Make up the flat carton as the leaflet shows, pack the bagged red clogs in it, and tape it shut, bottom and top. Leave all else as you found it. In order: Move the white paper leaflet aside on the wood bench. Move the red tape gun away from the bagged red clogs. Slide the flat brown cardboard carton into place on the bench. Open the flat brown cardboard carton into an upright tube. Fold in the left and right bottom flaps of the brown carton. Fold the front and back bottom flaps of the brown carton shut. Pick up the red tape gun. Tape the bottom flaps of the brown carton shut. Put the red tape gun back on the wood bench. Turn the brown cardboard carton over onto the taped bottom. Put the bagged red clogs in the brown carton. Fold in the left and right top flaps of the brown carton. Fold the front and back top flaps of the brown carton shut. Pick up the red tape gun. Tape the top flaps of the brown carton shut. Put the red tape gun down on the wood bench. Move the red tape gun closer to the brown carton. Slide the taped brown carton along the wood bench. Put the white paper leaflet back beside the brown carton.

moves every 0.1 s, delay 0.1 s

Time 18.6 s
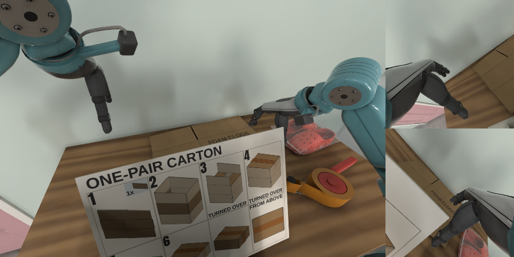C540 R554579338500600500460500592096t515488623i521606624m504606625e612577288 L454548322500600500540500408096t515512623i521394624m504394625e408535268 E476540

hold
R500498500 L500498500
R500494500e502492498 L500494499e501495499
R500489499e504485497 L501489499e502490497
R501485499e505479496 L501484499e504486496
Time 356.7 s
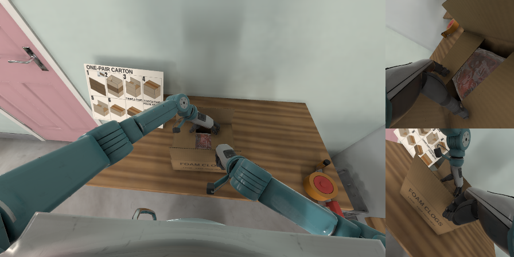C554 R525634309500600507489493599000t513549621i521547624m504549624e591604247 L513653357502598517400501507096t516512623i521394624m504394625e449582299 E504554

Rt506525486i498481490
Rt506524486i498482490m500490494
Rt506524486
Rt506522488i498484491m502491495
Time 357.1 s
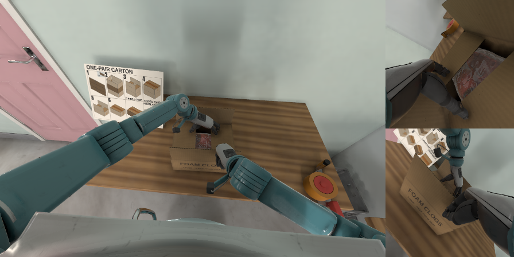C554 R525634309500600507489493599000t513550621i521547624m503549624e591604247 L513653357502598517400501507096t515512623i521394624m504393626e449583299 E504554

Rt506520489i498485492m503492496
Rt506521489
Rt506525485i498482489m501489494 Lm500501500
R501498509502500500500i497482490 Lt499499500
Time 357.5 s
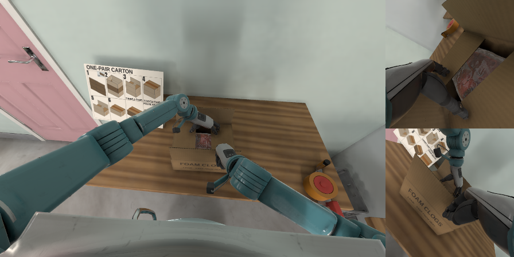C554 R525634309500600507489493599000t513550621i521546624m504550625e591604247 L513653357502598517400501507096t515512623i521394624m504393626e449583299 E504554

R501496521505500500500
R501498530507500501500
R501503533507500501500t505526485e500496512
R502507534506500501500 Lm501501499
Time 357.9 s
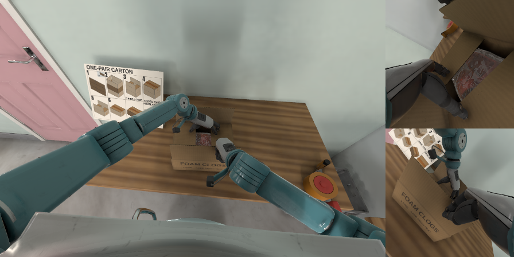C554 R525633316499599513489487599000t515549621i522546624m507550625e591604250 L513653357502598518400501507096t514512623i521394624m503394625e449582299 E504554

R502511534506500501500
R503519531505500501500 Lt502499501
R503527527503500500500 Lt503499500m501499500
R503529518502500500500
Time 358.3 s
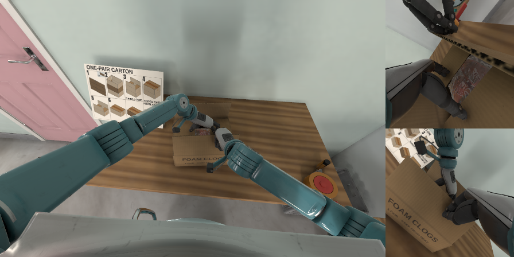C554 R526637330498598522489478597000t515549622i522546624m507549625e590603254 L513653358502598518400501507096t513512623i521394624m504395624e449582299 E504554

R502527509500500500500 Lt504499500
R500523503498500500500 Lm500499501
R499520500497500500500
R500515499 Lt503498501m500500501
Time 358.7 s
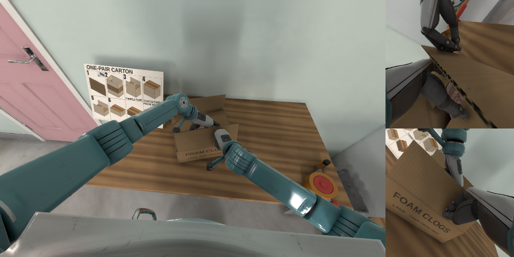C554 R526648336498597523489477597000t515549622i522546624m507550625e587604254 L513653358502598518400501507096t514512622i521394624m504393625e449582299 E504554

R500508499 Lt503498501
Lt503497501
Lt503496501
Lm501501500
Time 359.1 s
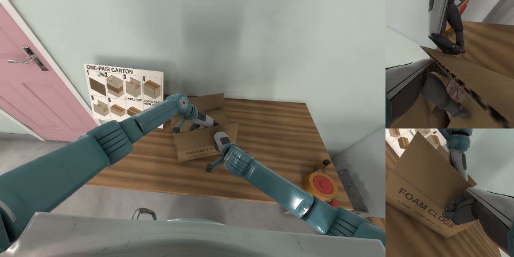C554 R527651335498597522489478597000t515549622i522546624m507550625e586604253 L513653358502598518400501507096t515512623i521394624m504393625e449582299 E504554

hold
hold
Lt502498500m501501500
Lt502498500
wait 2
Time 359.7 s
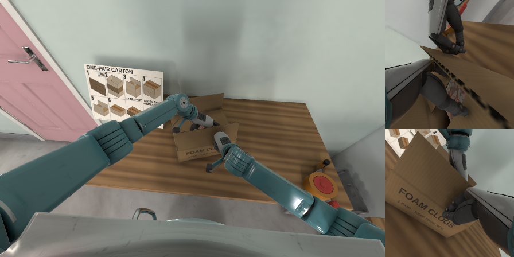C554 R527651335498597522489478597000t515549622i522546624m507550625e586604253 L513653358502598518400501507096t517509623i521394624m504393625e449582299 E504554

Lt501499500
Lt500499500
Lm501502500
hold
hold
Lm501501501
Lt500498500m500501501
Lt499498500
hold
hold
hold
Lm501500500
Lm500499500
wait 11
Lt499499500m500499499
hold
hold
Lm500499500
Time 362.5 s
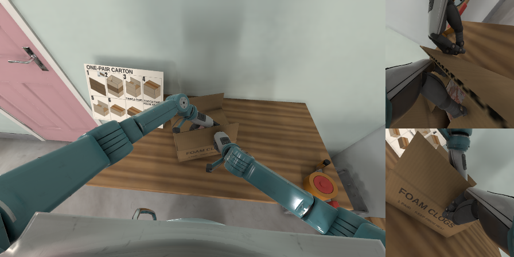C554 R527651335498597522489478597000t515549622i522546624m507550625e586604253 L513653357502598518400501507096t516508622i521394624m504394625e449582299 E504554

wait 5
Lm500499501
hold
hold
hold
hold
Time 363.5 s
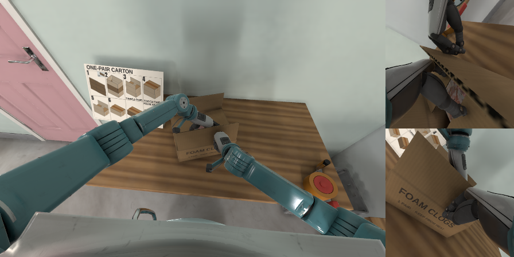C554 R527651335498597522489478597000t515549622i522546624m507550625e586604253 L513653357502598518400501507096t515508622i521394624m504394626e449582299 E504554

Lt500500501
hold
hold
Lm500499499
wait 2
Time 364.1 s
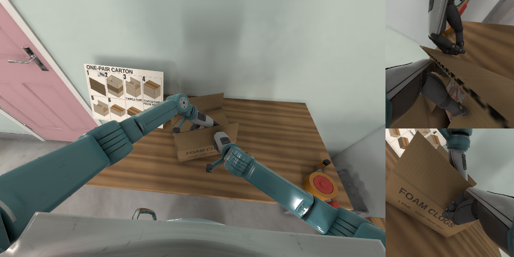C554 R527651335498597522489478597000t515549622i522546624m507550625e586604253 L513653357502598518400501507096t515508623i521394624m504394626e449582299 E504554

Lt501500500m501499500
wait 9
Lt501499500
hold
hold
hold
hold
hold
hold
hold
hold
Lm500500501
hold
hold
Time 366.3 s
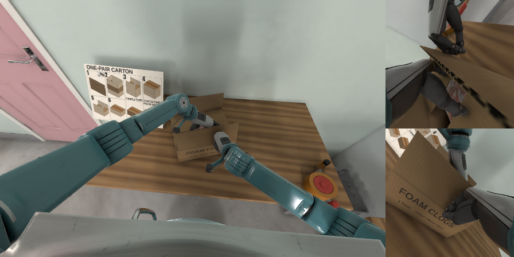C554 R527651335498597522489478597000t515549622i522546624m507550625e586604253 L513653357502598518400501507096t516508623i521394624m504393625e449582299 E504554

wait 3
Lm500500499
R499500494 L500501498497500501500
R499494478e509500491 L500501493492501501500
R498488465 L499501487487501501500m500501500
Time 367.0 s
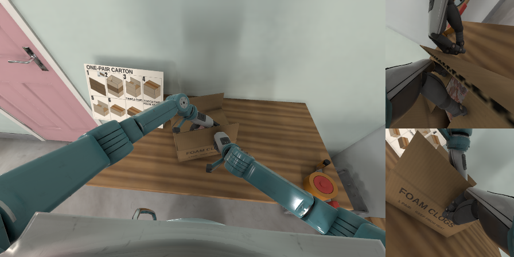C554 R527651334498598522489478597000t515549622i522546624m507550625e587605253 L513653357502599516400501507096t515508623i521394624m504393625e450582299 E504554

R499485459498500500500 L499501483485501501500
R499483460496499499500 L499500482486501501500m501501500e514488505
R499479464494499499500 L499501481488501501500e500494503
R499476467492499499500 L498501480491500501500t502499500e485504501
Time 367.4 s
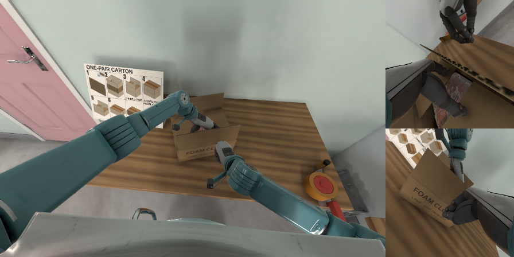C554 R526644318498598520489480597000t515549622i522546624m507550625e592605245 L513653350501600498400501509096t515507623i521394624m503394625e455578301 E504554

R498474467491499499500 L497501477494500500500m501500501e475512497
R498477472492499499500 L497500476495500500500e474512495
R499488484 L498501476496501500500e477510495
R500497495498500499500 L499502476496501500500
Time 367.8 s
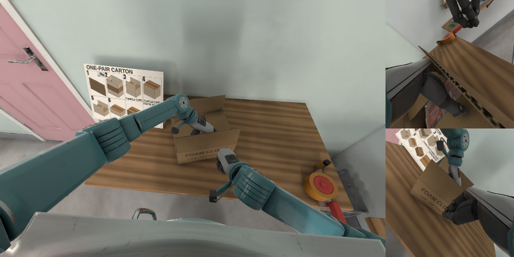C554 R525634305499600509487491599000t515549622i522546624m507550625e593604243 L512653342500599489400501509096t516507623i521394624m504393625e447581300 E504554

L499502476496500500500
L498501475496500500500
L498502475496500500500
L498502475496500500500m500501500
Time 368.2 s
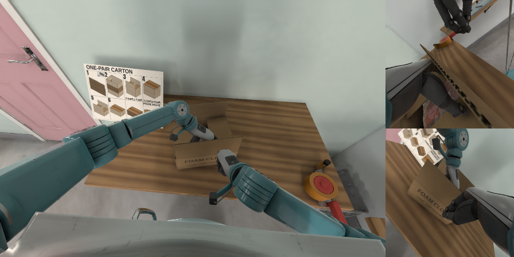C554 R525633303500600507487493599000t515549622i522546624m507550625e593604243 L512653332500599484400502509096t516507623i521394624m504393625e439585298 E504554

L499502475496501501500
L499497482498500501500
L499487499502498500500
L500481516507497500500
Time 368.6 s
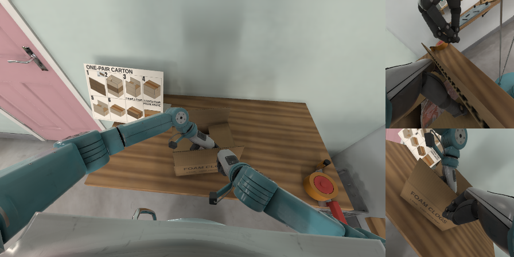C554 R525633303500600507487493599000t515549622i522546624m507550625e593604243 L511652323500598481400501509096t516507623i521395624m504393625e434587296 E504554

L501482530511497500500
L502488537513498500500m499501500
L502494540514499499500
L502497541515500499500t499500500m499500500
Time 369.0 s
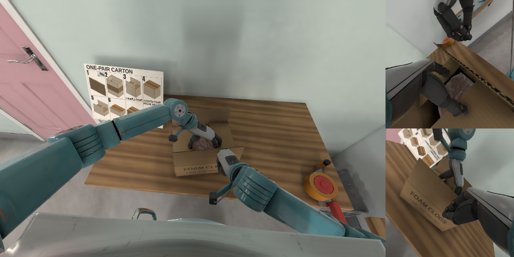C554 R525633303500600507487493599000t515549622i522546624m507550625e593604243 L512646335500600495400500506096t518507623i521394624m504394625e433583299 E504554

L502498541515500499500m500499500
L502498535513500499500t498499500
L501500520
Lt498499500
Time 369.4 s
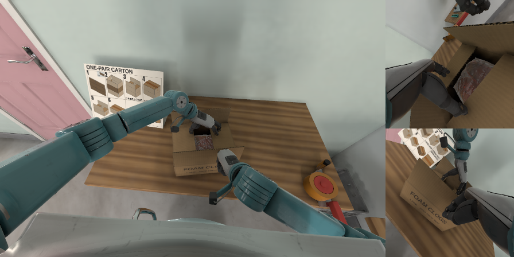C554 R525633303500600507487493599000t515549622i522546624m507550625e593604243 L512644352502599515400501506096t517507623i521394624m504394625e438581301 E504554

L500500500501500500500
hold
hold
L500500500
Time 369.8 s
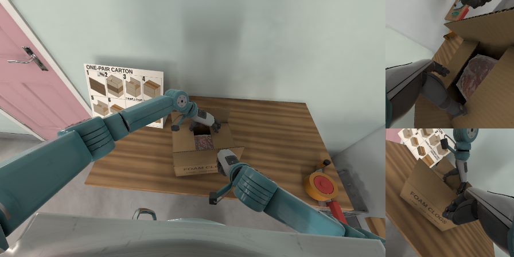C554 R525633303500600507487493599000t515549622i522546624m507550625e593604243 L513644354502598518400501505096t516507623i521394624m504394625e439581301 E504554

hold
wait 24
R503500505501497500500 L499510501500495500500e499501499
R505500510501495500500 L497520502500490500500
R507499512501494501500 L496523502500489500500t501500500
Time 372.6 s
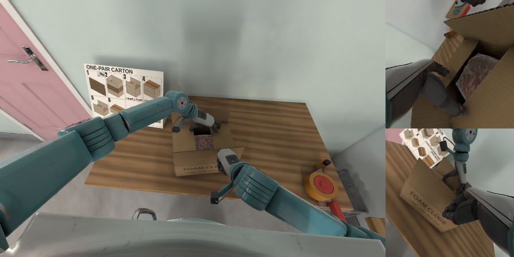C554 R526633305500600508484492598000t515549622i522546624m507550625e594604244 L512647354501598518400500501096t515507623i521394624m504394625e439581301 E504554

R506499511501493501500 L497521500500492500500
R507499512502493500500 L498519500
R506498512502494500500 L499516500m500501500
R504499508 L499511500t502500500
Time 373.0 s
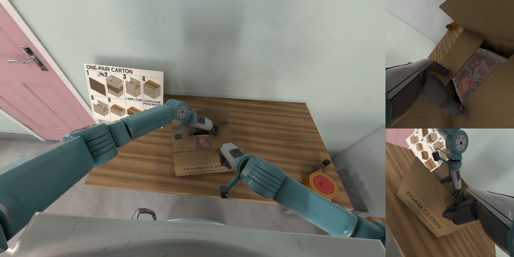C554 R529633310498599510475490596000t515549622i522546624m507550625e599600246 L511654354499598518400501491096t515507623i521394624m504392625e440584299 E504554

Lm500502501
Lt502499501m500503501
hold
hold
Lt502499500
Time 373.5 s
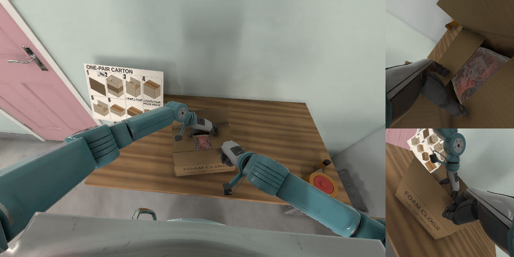C554 R529633311498599510473489596000t515549622i522546624m507550625e600599247 L511656355499598518400501491096t515508623i521394624m504393625e441584298 E504554

Lm500503501
hold
Lt502499500
hold
Lm500502500
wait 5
Lm500501500
hold
hold
Lm501500500
hold
hold
hold
hold
Lm500499501
hold
hold
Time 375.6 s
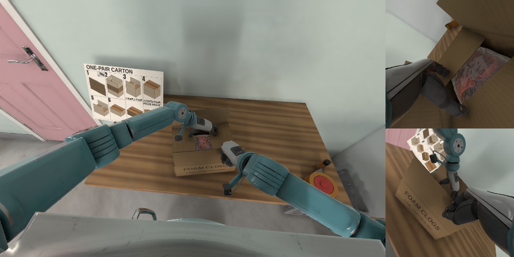C554 R529633311498599510474489596000t515549622i522546624m507550625e600599247 L511656355499598518400501491096t516507623i521394624m504394625e441584298 E504554

R500500500
hold
hold
Lm500499499
hold
Lt502500500
Lm500499500
hold
hold
Lm500499500
R500500500
hold
hold
Lm500498500
hold
hold
Lt503500500
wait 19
R501496499493501499500
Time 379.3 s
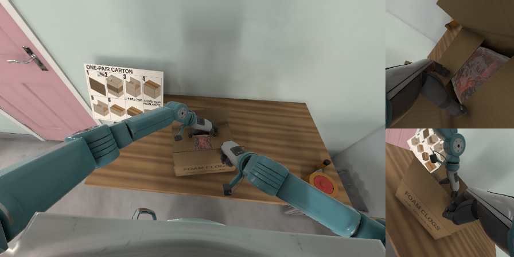C554 R529633311498599510474489596000t515549622i522546624m507550625e600599247 L511656355499598518400501491096t517507623i521394624m504394625e441584298 E504554

R501493498487503497500
R501491498484504496500
R501491497483504496500
R501491497483504497500
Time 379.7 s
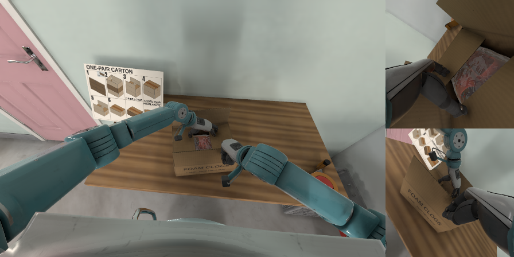C554 R530630309501600495477505597000t515549622i522546624m507550625e597599253 L511656355499598518400501491096t517507623i521394624m504394625e441584298 E504554

R501492498484504497500e486496524 Lt501500500
R500493503486503496500
R500495509488502497500
R499500514
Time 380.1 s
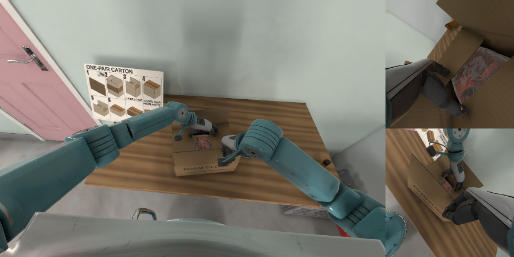C554 R530627308505596473483528594000t515549622i522546624m507550625e591598263 L511656355499598518400501491096t517507623i521394624m504394625e441584298 E504554

R499504517498501499500
R499507519
R498509519501500500500
R498511518502500501500
